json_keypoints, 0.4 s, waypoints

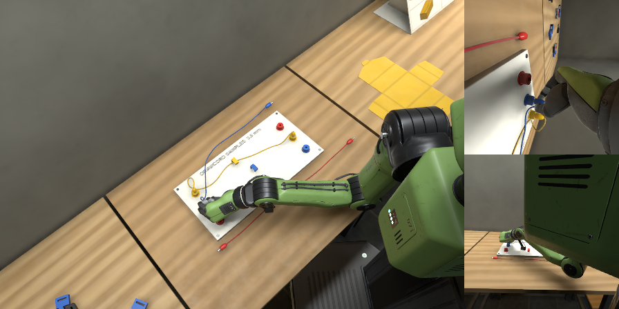R 545 -220 50, 56 -57 -60, 72 70 1, 1, tips 15 33 124, 17 56 125, 7 43 72, -10 40 63. Base. Camera 415 230 1104, 3 -51 -86, -100 4 -6
{"arm": {"points": [477.1, -152.0, 121.9, 536.9, -227.4, 49.5, 552.1, -212.5, 49.7], "thumb": [15.4, 33.2, 123.6], "index": [16.7, 55.8, 124.9], "middle": [6.7, 43.1, 71.5], "ring": [-9.8, 40.1, 62.8]}, "base": [0.0, 0.0, 0.000]}

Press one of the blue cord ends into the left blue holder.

{"arm": {"points": [476.4, -152.0, 121.3, 536.7, -226.9, 48.8, 551.0, -212.9, 49.0], "thumb": [18.2, 57.8, 113.6], "index": [20.6, 31.3, 112.9], "middle": [6.7, 43.2, 66.5], "ring": [-9.8, 40.4, 58.2]}}
